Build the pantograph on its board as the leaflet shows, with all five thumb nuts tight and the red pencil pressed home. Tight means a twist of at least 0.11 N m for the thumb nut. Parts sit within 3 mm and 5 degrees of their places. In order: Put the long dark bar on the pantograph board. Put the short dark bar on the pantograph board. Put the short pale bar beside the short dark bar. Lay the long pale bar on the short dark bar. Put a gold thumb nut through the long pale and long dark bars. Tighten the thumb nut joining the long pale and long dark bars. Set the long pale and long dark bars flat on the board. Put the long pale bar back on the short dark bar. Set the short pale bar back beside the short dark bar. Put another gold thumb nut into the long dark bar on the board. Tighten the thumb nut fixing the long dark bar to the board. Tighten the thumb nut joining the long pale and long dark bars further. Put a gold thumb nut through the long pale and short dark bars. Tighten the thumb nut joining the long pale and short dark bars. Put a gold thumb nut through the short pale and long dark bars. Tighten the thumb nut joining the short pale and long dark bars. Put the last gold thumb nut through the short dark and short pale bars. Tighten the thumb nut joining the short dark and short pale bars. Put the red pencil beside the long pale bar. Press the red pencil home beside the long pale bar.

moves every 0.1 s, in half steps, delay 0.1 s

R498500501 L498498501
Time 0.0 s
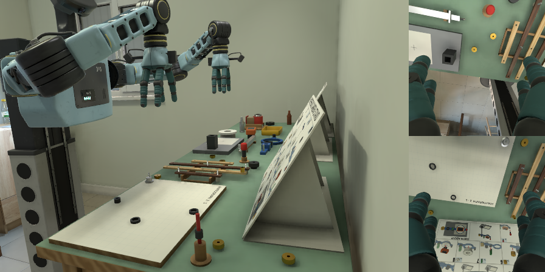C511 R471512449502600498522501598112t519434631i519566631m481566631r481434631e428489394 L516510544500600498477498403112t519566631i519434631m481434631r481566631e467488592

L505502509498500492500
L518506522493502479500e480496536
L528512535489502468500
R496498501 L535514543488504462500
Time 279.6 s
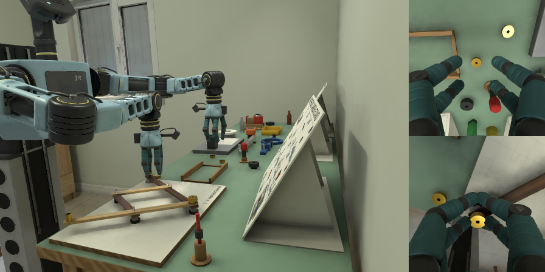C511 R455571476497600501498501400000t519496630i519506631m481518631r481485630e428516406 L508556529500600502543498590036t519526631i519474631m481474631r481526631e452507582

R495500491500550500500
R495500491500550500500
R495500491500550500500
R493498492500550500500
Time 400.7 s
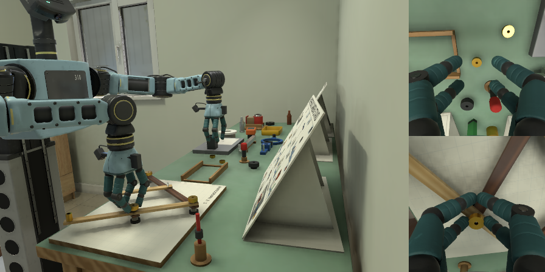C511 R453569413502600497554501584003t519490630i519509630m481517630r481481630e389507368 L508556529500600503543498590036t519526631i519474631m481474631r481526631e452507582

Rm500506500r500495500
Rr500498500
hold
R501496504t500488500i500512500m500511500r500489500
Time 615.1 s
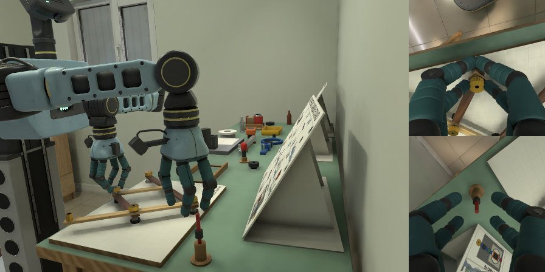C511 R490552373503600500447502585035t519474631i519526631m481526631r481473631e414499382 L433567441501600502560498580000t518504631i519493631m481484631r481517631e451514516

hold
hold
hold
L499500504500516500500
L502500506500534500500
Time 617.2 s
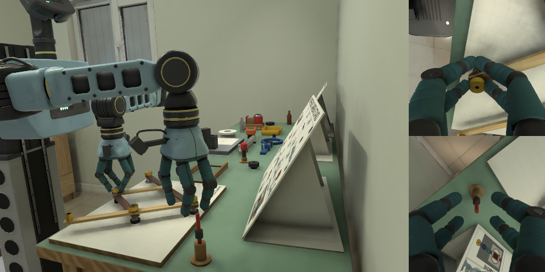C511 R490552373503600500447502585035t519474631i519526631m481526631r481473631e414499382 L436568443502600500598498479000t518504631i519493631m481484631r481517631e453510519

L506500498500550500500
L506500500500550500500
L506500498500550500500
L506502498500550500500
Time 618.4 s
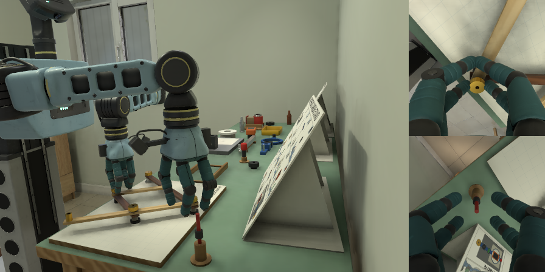C511 R490552373503600500447502585035t519474631i519526631m481526631r481473631e414500382 L439568442502600498555498417000t518504631i519493631m481484631r481517631e453507517

hold
L500502500500516500500
L501502497500532500500
L501500496500544500500
L501500496499548498500
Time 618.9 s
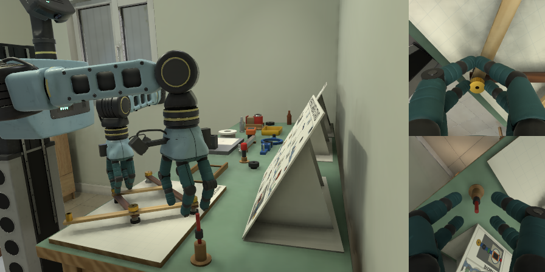C511 R490552373503600500447502585035t519474631i519526631m481526631r481473631e414500382 L439568442501600498549498413000t518504631i519493631m481484631r481517631e453507517

L501500496499550498500
L501500496499550498500
L500500494500550500500
L498502494500550500500
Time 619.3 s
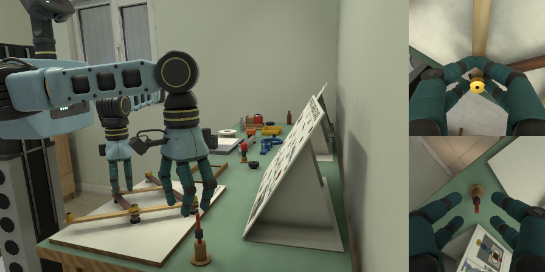C511 R490552373503600500447502585035t519474631i519526631m481526631r481473631e414500382 L440568441501600498526498403000t518504631i519493631m481484631r481517631e452507516

L498502494500550500500
L498500494499550498500
L496500495499550498500
L496500495499550498500
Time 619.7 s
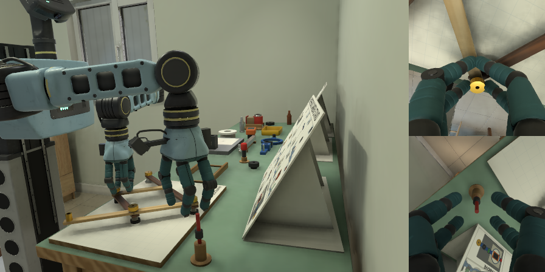C511 R490552373503600500447502585035t519474631i519526631m481526631r481473631e414499382 L440568440500600498497498400000t518504631i519493631m481485631r481517631e452506515

L496500495500550500500
L494500496500548500500
L494500496500550500500
L494500496498550501500
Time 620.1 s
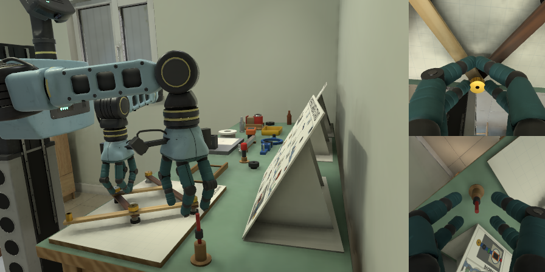C511 R490552373503600500447502585035t519474631i519526631m481526631r481473631e414499382 L440568439500600498465498406000t518504631i519493631m481485631r481517631e451505513

L494500496498550501500r500484494
L494500496498548501500
L492500496500548500500
L492500496500550500500
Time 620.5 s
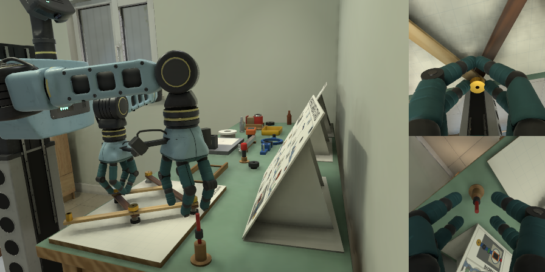C511 R490552373503600500447502585035t519474631i519526631m481526631r481473631e414499382 L440568438499600498439497421000t518504631i519493631m481485631r481517631e450505512

L491500497499550498500
L491500499499550498500
L491500499499550498500
L491500499500550500500
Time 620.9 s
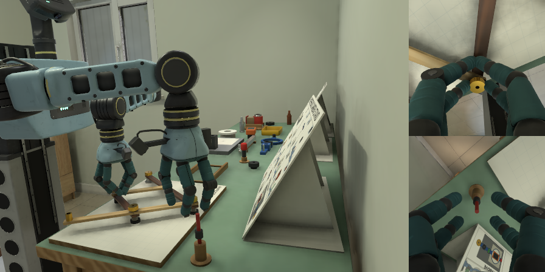C511 R490552373503600500447502585035t519474631i519526631m481526631r481473631e414499382 L439568437499600499419498441000t518504631i519493631m481485631r481517631e450505511

L491500499498550501500
L492500501498546501500
L494500502498532501500
L496500501500518500500
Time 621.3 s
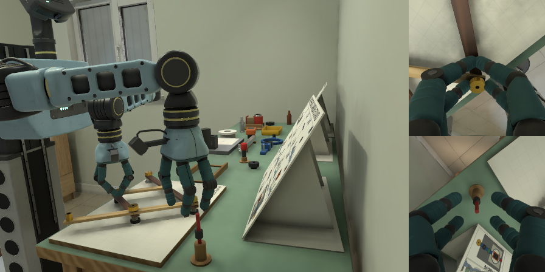C511 R490552373503600500447502585035t519474631i519526631m481526631r481473631e414499382 L439568436498600499406498467000t518504631i519493631m481485631r481517631e449504510

hold
hold
hold
L494500502500516500500
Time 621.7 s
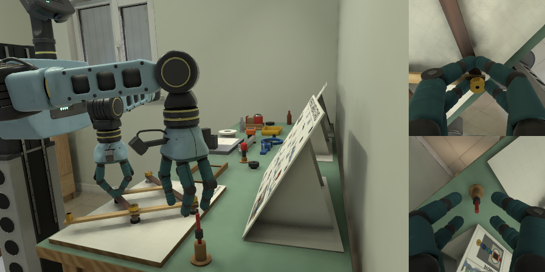C511 R490552373503600500447502585035t519474631i519526631m481526631r481473631e414499382 L438568436498600499403498475000t518504631i519493631m481485631r481517631e449504510

L492502502500532500500
L490502501500544500500
L490502503498548501500
L490500503498550501500
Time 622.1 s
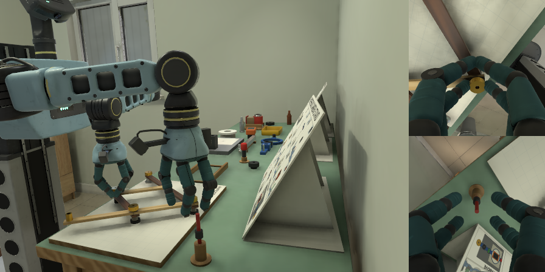C511 R490552373503600500447502585035t519474631i519526631m481526631r481473631e414499382 L438568436498600500400498492000t518504631i519493631m481484631r481517631e449504510

L490500503498550501500
L490500503500550500500
L490500503500550500500
L491500505500550500500
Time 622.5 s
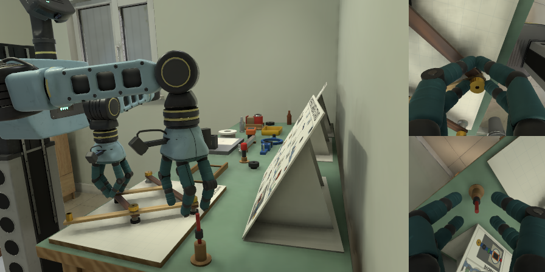C511 R490552373503600500447502585035t519474631i519526631m481526631r481473631e414499382 L437568435498600500402498521000t518504631i519493631m481484631r481517631e449504510

L491502505500550500500
L491502505500550500500
L492500507500550500500
L492500507500550500500
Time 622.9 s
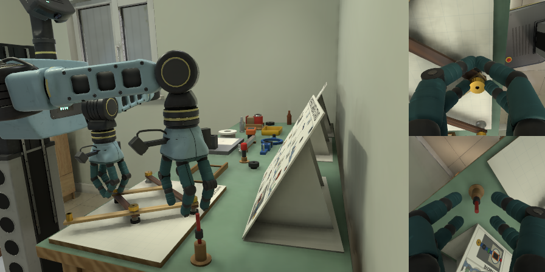C511 R490552373503600500447502585035t519474631i519526631m481526631r481473631e414499382 L436568435498600501411498545000t518504631i519493631m481484631r481517631e449503509

L492500507500550500500e501508504
L492500509500548500500
L494500508500548500500
L494500508500550500500
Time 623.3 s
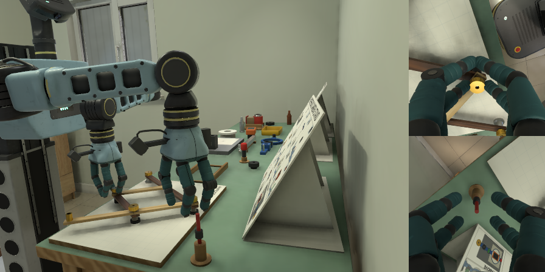C511 R490552373503600500447502585035t519474631i519526631m481526631r481473631e414500382 L435568436498600501428498569000t518504631i519493631m481484631r481517631e449504510

L494500508501550502500
L494500508501550502500
L495500510500548500500
L495500510498550501500
